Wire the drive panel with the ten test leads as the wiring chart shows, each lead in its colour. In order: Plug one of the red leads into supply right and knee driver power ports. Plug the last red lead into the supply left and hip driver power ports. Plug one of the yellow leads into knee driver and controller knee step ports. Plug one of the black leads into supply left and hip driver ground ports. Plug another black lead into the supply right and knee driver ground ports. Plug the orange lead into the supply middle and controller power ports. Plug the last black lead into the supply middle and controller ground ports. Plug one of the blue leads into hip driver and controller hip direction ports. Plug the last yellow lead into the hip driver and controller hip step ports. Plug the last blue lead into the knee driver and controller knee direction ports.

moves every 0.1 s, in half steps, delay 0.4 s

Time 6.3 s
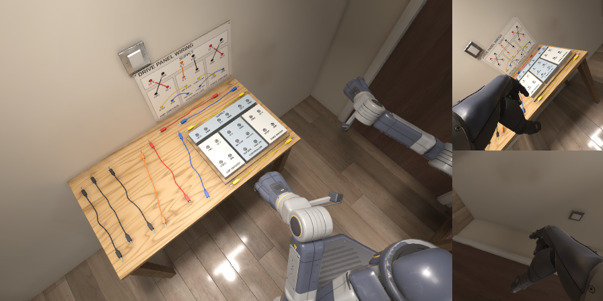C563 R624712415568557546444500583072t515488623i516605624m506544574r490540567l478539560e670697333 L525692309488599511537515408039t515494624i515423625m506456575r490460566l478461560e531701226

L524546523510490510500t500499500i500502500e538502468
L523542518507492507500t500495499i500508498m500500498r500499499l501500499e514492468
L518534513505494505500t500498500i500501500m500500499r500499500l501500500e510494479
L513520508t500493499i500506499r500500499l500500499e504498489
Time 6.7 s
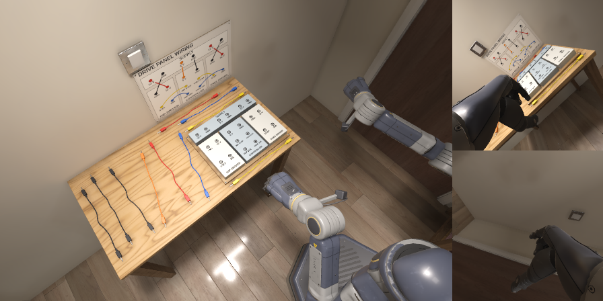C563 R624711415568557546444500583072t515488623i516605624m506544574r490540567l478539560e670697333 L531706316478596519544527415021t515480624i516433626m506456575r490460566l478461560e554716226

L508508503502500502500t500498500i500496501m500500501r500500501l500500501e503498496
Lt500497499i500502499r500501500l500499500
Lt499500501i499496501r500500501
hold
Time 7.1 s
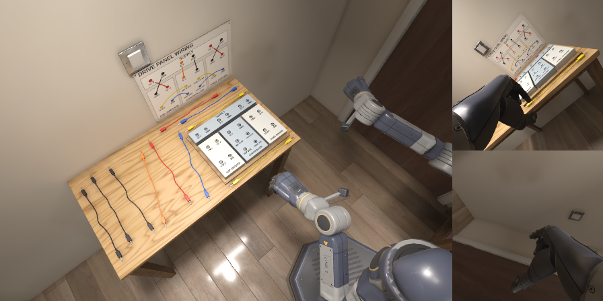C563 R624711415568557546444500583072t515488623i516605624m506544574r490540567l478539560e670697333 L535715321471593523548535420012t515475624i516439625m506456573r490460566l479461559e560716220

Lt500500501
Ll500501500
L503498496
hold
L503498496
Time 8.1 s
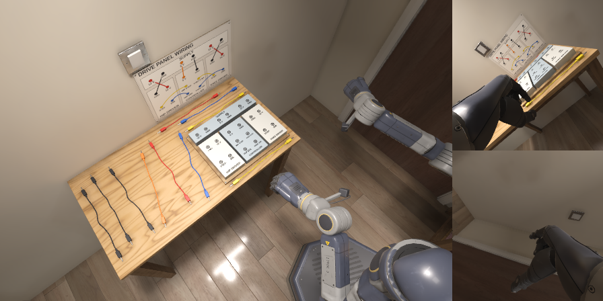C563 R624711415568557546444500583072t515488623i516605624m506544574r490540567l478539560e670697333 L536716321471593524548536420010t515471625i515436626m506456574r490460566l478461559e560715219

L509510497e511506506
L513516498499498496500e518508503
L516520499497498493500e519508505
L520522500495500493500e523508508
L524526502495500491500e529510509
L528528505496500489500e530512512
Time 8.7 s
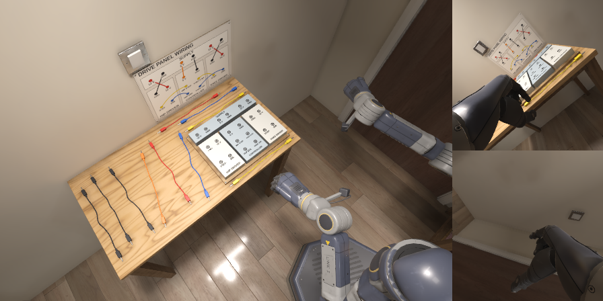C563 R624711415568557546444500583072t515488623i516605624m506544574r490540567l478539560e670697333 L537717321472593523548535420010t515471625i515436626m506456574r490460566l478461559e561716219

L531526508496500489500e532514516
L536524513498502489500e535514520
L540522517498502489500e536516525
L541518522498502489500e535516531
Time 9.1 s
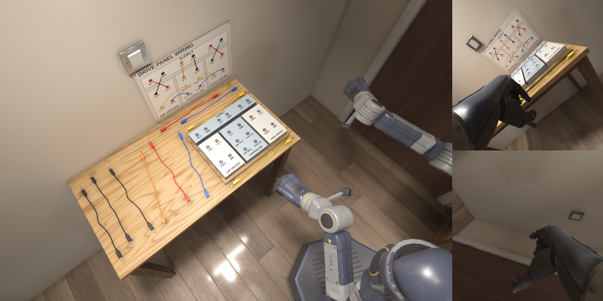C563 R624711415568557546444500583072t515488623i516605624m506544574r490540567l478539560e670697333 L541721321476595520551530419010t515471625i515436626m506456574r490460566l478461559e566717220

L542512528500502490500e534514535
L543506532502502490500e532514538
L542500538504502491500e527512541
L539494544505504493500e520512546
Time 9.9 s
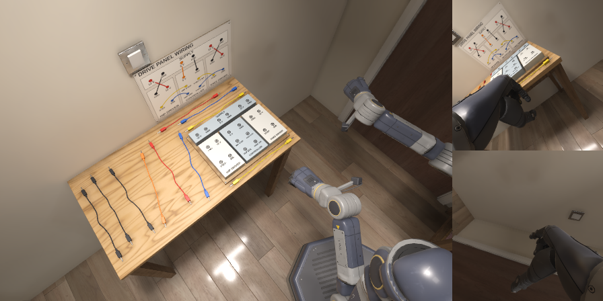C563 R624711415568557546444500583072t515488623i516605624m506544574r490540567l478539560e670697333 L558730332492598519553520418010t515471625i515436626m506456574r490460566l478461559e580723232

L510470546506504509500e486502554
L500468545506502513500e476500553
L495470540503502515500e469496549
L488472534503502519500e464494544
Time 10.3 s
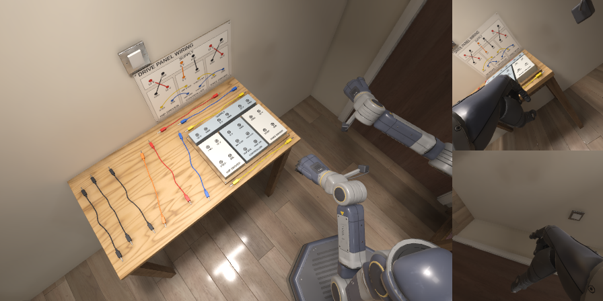C563 R624712415568557546444500583072t515488623i516605624m506544574r490540567l478539560e670697333 L565726343494597523550523417010t515471625i515436626m506456574r490460566l478461559e582725243

L480474531502502521500e459492537
L475478526500502522500e456490533
L470484519498500524500e452488528
L467488514497498526500e449488521
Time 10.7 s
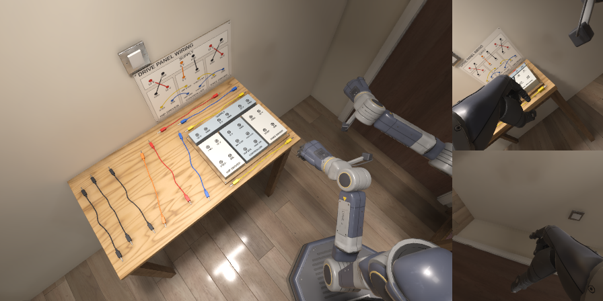C563 R624711416568557546444500583072t515488623i516605624m506544574r490540567l478539560e670697333 L565721352487595527547530417010t515471625i515436626m506456574r490460566l478461559e577725254

L462492509495498526500e449486515
L459496503493498525500e450484509
L460502499493496525500e451484503
L460506495493496525500e453484502
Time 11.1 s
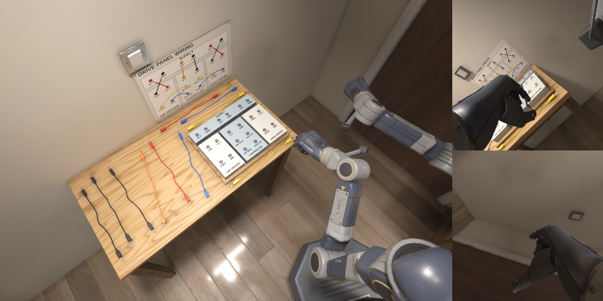C563 R624712416568557546444500583072t515488623i516605624m506544574r490540567l478539560e670697333 L559715360470591527540538416010t515471625i515436626m506456574r490460566l478461559e568723261

L459506493492496523500e456484498
L461508491490496521500e460482497
L464508487491496519500e465484494
L468508486493496515500e471486493
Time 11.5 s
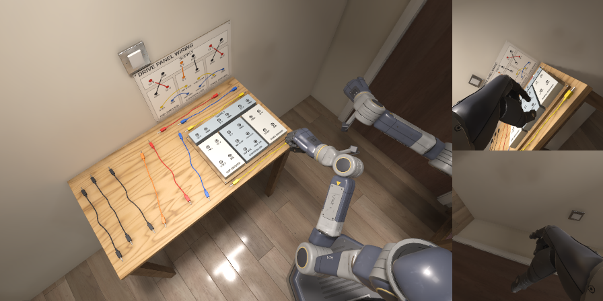C563 R624712415568557546444500583072t515488623i516605624m506544574r490540567l478539560e670697333 L549714361452585522534541415010t515471625i515436626m506456574r490460566l478461559e557720263

L473508489494496513500e475488493
L479506490494498511500e480490496
L483504491495498507500e484492497
L489502492497498504500e490494498
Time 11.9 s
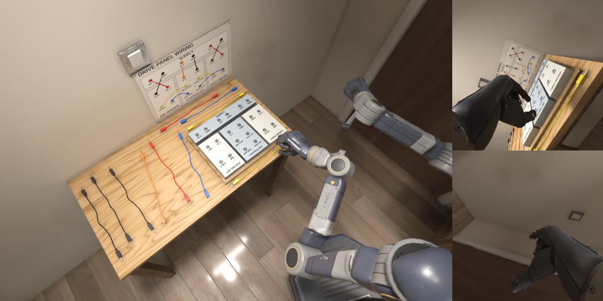C563 R624711416568557546444500583072t515488623i516605624m506544574r490540567l478539560e670697333 L539716359438577515529541413010t515471625i515436626m506456574r490460566l478461559e548717262

L497500495500500502500
L500498498500500502500
hold
hold
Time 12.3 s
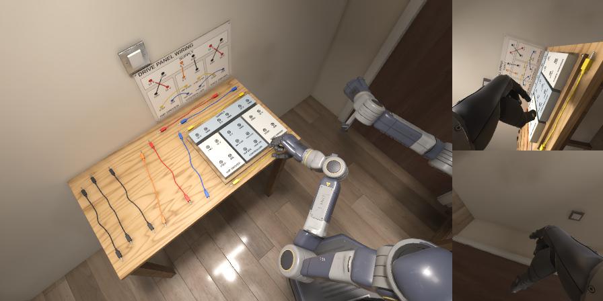C563 R624712415568557546444500583072t515488623i516605624m506544574r490540567l478539560e670697333 L534718357432572510528539412010t515471625i515436626m506456574r490460566l478461559e544714260

hold
B502503500
B504510501
B508517502
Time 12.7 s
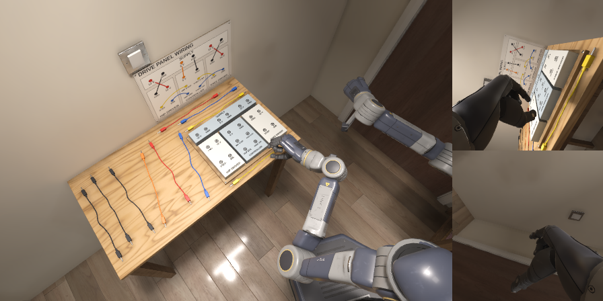C563 R624711415568557546444500583072t515488623i516605624m506544574r490540567l478539560e670697333 L533718356431572510528539412010t515471625i515436626m506456574r490460566l478461559e543714260

B511524502
B515532502
B518538503
B520543504
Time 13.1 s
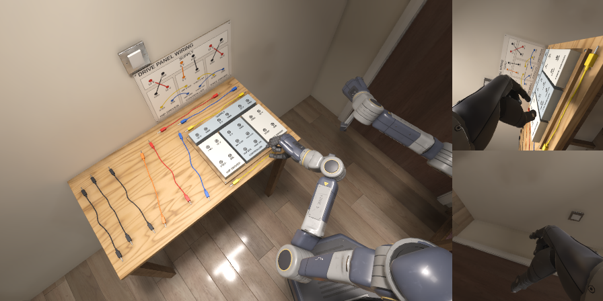C563 R621712416568558546444500583072t515488623i516605624m506544574r490540567l478539560e668697334 L531717357430571509528539412010t515471625i515436626m506456574r490460566l478461559e541714260

B522549504
B524554504
B526557505
B528559505
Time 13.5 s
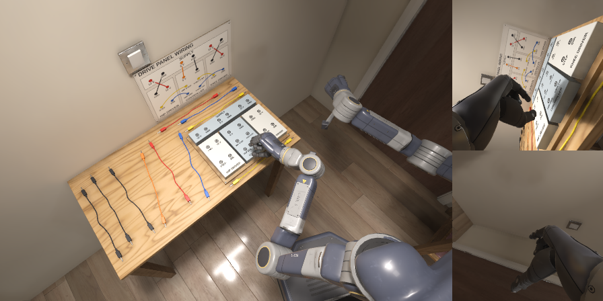C563 R603712419567557547443500582072t515488623i516605624m506544574r490540567l478539560e653697337 L513718359431571509529539412010t515471625i515436626m506456574r490460566l478461559e527714263

L500500498 B529562505
B529563505
B529564505
B529563505
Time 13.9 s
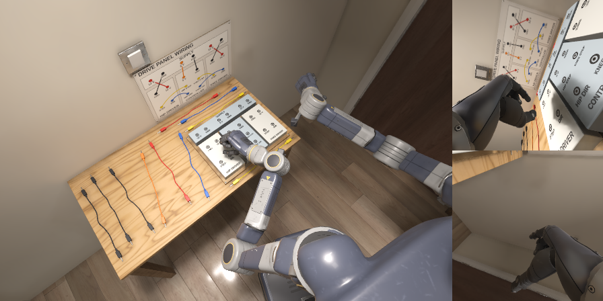C563 R579711422567557547442500581072t515488623i516605624m506544574r490540567l478539560e627697341 L489718361431571508530539413010t515471625i515436626m506456574r490460566l478461559e502714265

B528561505
B527559505
B526556505
B524552505
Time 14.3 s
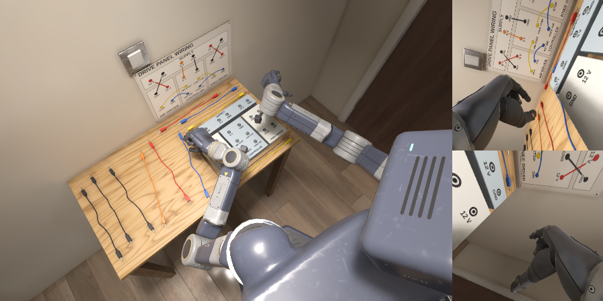C563 R541711427566557549441500580072t515488623i516605624m506544574r490540567l478539560e595697346 L453718365430572507531539413010t515471625i515436626m506456574r490460566l478461559e471714269

B522547504
B519542503
B516536503
B513530503
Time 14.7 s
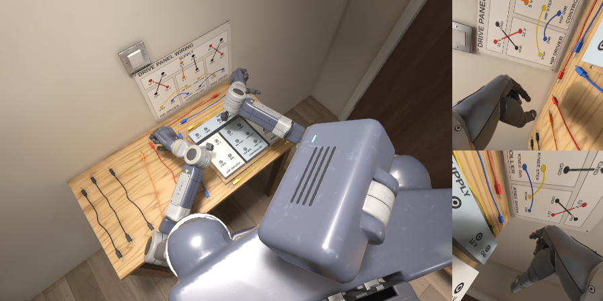C563 R511711431565557550439500580072t515488623i516605624m506544574r490540567l478539560e565697351 L424718367430572506533539414010t515471625i515436626m506456574r490460566l478461559e443714271

B511523502
B508516501
B504508501
hold
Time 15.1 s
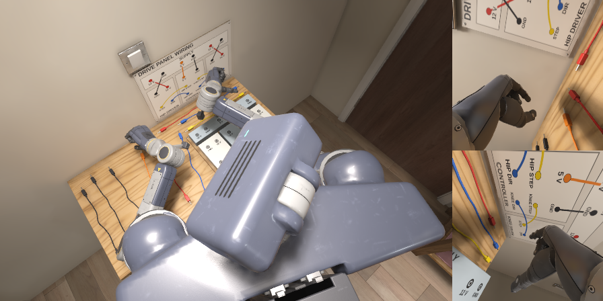C563 R492712433565557550439500579072t515488623i516605624m506544574r490540567l478539560e544697354 L405718368430572505534539414010t515471625i515436626m506456574r490460566l478461559e422714273

hold
hold
hold
hold
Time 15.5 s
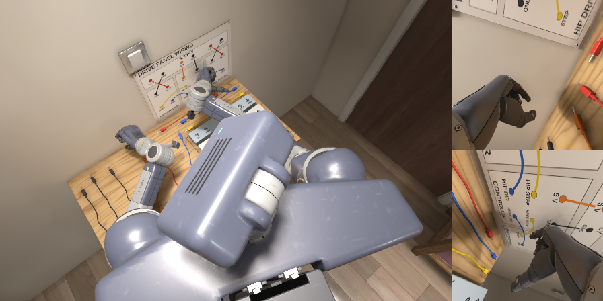C563 R482712434565557550438500579072t515488623i516605624m506544574r490540567l478539560e535697355 L396718369431572505534539414010t515471625i515436626m506456574r490460566l478461559e414714273

hold
hold
hold
R500510500 L510500500498500500500
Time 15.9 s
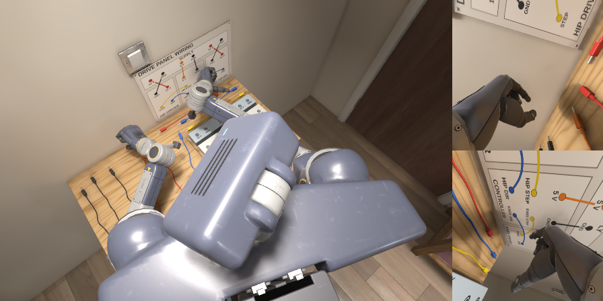C563 R483711434565557551438500579072t515488623i516605624m506544574r490540567l478539560e535697355 L397718368430572505534539414010t515471625i515436626m506456574r490460566l478461559e414714273

R493524503t500504501i499496501 L520504502494500499500
R486546508t500512501i499489501 L533508506489500496500
R482562511t500511501i500489501 L543510508483500495500
R481570513t500513500i500487500 L551510509481500495500
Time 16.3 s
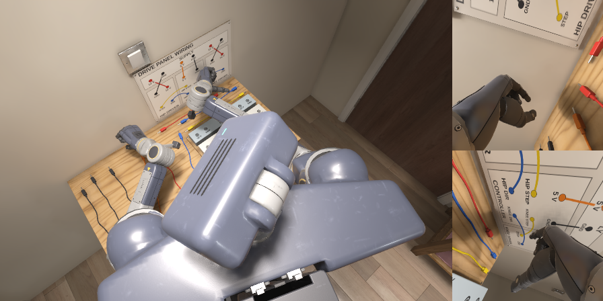C563 R483712434564557551438500579072t515488623i516605624m506544574r490540567l478539560e535697355 L397718368430572505534539414010t515471625i515436626m506456574r490460566l478461559e414714273

R481568513t500512500i500487500 L549510509483500495500
R486550508t500513500i500487500 L538508505489500496500
R489532506t500514500i501489500 L524506502492500497500
R493516505t500512500i501488500 L509502504
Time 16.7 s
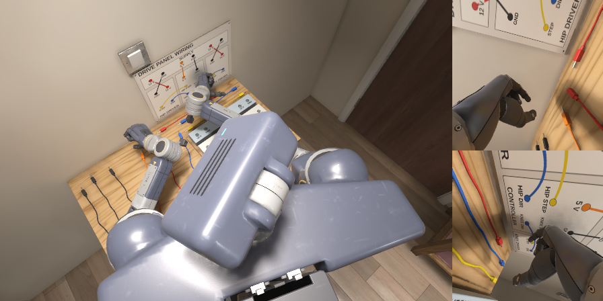C563 R479723436565557550438500579055t515499624i515594625m506544574r490540567l478539560e532697354 L405720370433574497535529411010t515471625i515436626m506456574r490460566l478461559e414713280

Rt500510500i500489500 L502500502
Rt500509500i500495500
Rt500509500i500496500 L503498496
R503496496t500501499i500496499r500500499 L503498496500500500500
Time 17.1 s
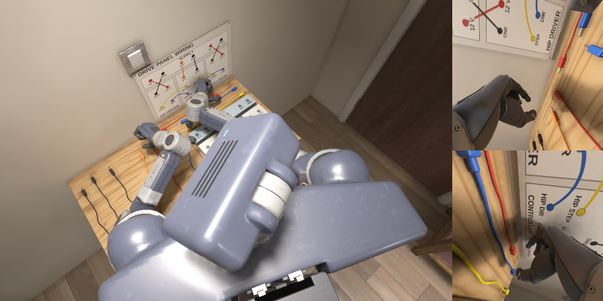C563 R477732438564557551438500579033t515512624i515576625m506544574r490540567l478539560e528697352 L412722371435575491536521409010t515471625i515436626m506456574r490460566l478461559e416712287

Rt500505499i501490498m500500499r500501498l501500498
Rt499500500i500499500m500500501r500501500l501500499
R500502498t500507499i500495499m500500499r500500499
R500510498t500500501i499504501m500500501r500500501l500500501
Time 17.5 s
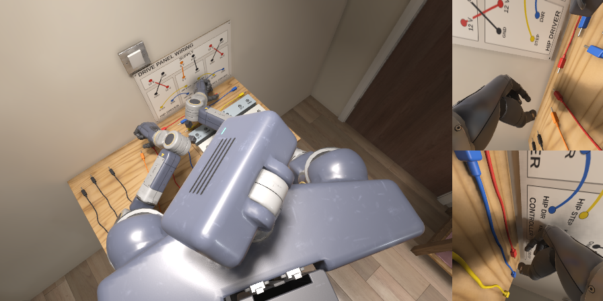C563 R476733438564557551438500579015t515525624i515566626m506544574r490540566l478539560e528697352 L412722371435575491536520409010t515471625i515436626m506456574r490460566l478461559e416712288

R502518498t501505499i501497499m500500499r500500499l500501500
R502526498t500500501i499505501m500500501r500500501l500500501
R502526498t500504501i500497501
R502520498t500503501i500499501
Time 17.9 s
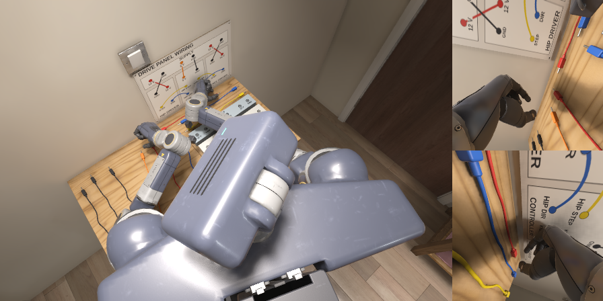C563 R476734438565557551438500579009t515528624i516560625m506544573r490540565l479539559e527697352 L412722371435575491536520409010t515471625i515436626m506456574r490460566l478461559e416712288

R502512498t500505500i501495500
R502506498500500502500t500506500i501494500
Rt500506500
Rt500501499i500498499
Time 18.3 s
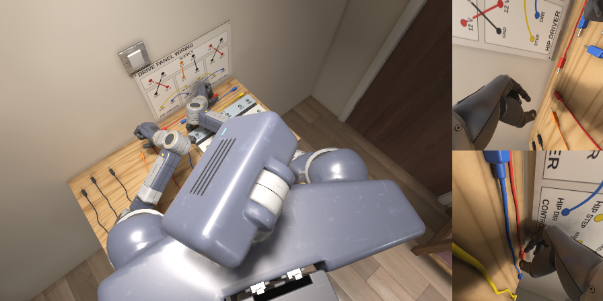C563 R476739438565557550438500579007t515530625i515562626m506544574r490540566l479539560e526697352 L412722371435575491536520409010t515471625i515436626m506456574r490460566l478461559e416712288

Rt501507497i501492497m500500499r500500499l500500499
Rt501514495i502486494m500500497r500500497l501500497
R503498496t502518494i503482493
R503494496m500500497r500500497
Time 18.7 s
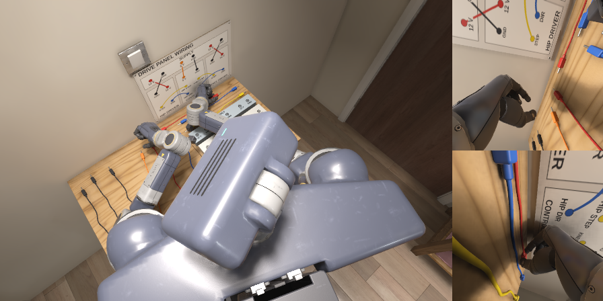C563 R476740438564558551438500579002t515534625i516558627m506544574r490540566l479539560e526697351 L412722371435575491536520409010t515471625i515436626m506456574r490460566l478461559e416712288

R503484496499500504500t502514495i503485494m500500497r500500497l501500497
R503474496497500508500t501508498i502490497m500500497
R503472492491502515500t501507498i502492497m500500497r500500497
R506472489488504522500i501492497m500500497r500500497l500500498
